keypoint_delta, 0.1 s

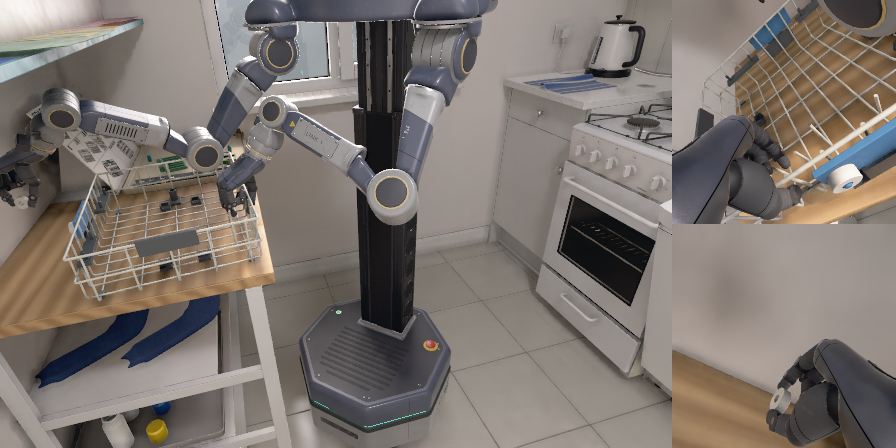R -712 367 808, -18 98 -1, -98 -18 -9, 12, tips 15 27 124, 16 65 125, 6 45 62, -10 43 56, -22 42 51. L -244 431 835, 0 100 0, 95 0 33, 10, tips 15 -29 125, 15 -64 125, 6 -43 75, -10 -40 66, -21 -39 59. Base. Camera 1328, -3 50 87, 100 6 0

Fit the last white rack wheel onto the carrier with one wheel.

R504502496490498506514503514t501513497i502488497m500500500r500500500l501499501 L499500500497500498506500501t501498499i500500500m500499501r500500500l500500500 B500500500
